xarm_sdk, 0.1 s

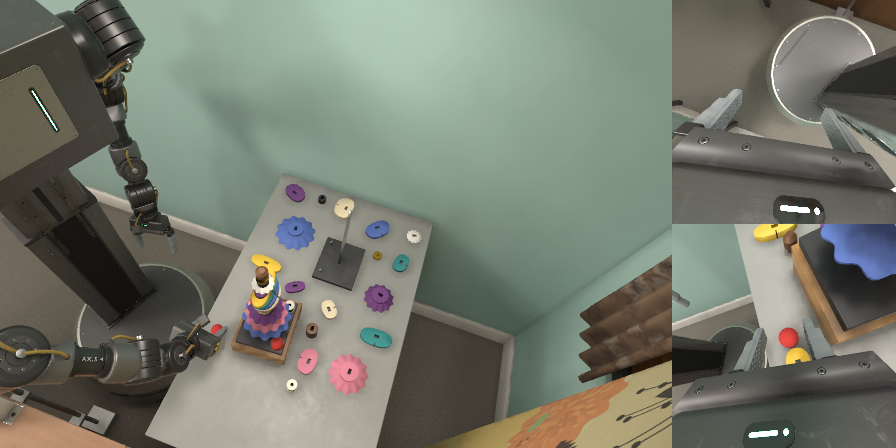R 428 92 802, -18 67 -72, 97 26 0, 52. L 43 164 671, 30 -22 -93, -86 -48 -16, 110. Base. Camera 850 -60 1967, -28 46 -84, 76 65 9
right.set_servo_cartesian([428.3, 92.2, 802.5, -179.9, -44.0, 105.0])
right.set_gripper_position(399)
left.set_servo_cartesian([43.4, 163.9, 671.0, -170.0, -19.5, -64.4])
left.set_gripper_position(850)
base.move(0.0, 0.0, 0.0)

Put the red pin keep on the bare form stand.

right.set_servo_cartesian([429.2, 94.4, 775.4, -180.0, -44.0, 105.0])
left.set_servo_cartesian([43.4, 164.4, 671.2, -170.0, -19.5, -64.4])
